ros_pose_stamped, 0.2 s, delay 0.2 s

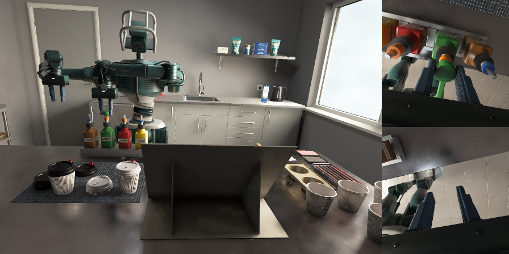R 279 -379 263, 0 0 -100, 1 -100 0, 36. L 363 -114 219, 0 0 -100, 0 -100 0, 31. Base. Camera 1456 225 467, -96 7 -27, 6 100 5
right_pose: {position: {x: 0.2786, y: -0.3792, z: 0.2625}, orientation: {x: 1.000, y: 0.004, z: -0.001, w: 0.000}}
right_gripper: {position: 0.0357}
left_pose: {position: {x: 0.3632, y: -0.1138, z: 0.2191}, orientation: {x: -1.000, y: 0.002, z: 0.000, w: 0.000}}
left_gripper: {position: 0.0307}
base: {forward: 0.0000, left: 0.0000, turn_left: 0.000}

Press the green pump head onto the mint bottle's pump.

right_pose: {position: {x: 0.2784, y: -0.3792, z: 0.2623}, orientation: {x: 1.000, y: 0.004, z: -0.002, w: 0.000}}
left_pose: {position: {x: 0.3623, y: -0.1136, z: 0.2140}, orientation: {x: -1.000, y: 0.002, z: 0.000, w: 0.000}}
left_gripper: {position: 0.0477}
base: {forward: 0.0000, left: 0.0001, turn_left: 0.000}
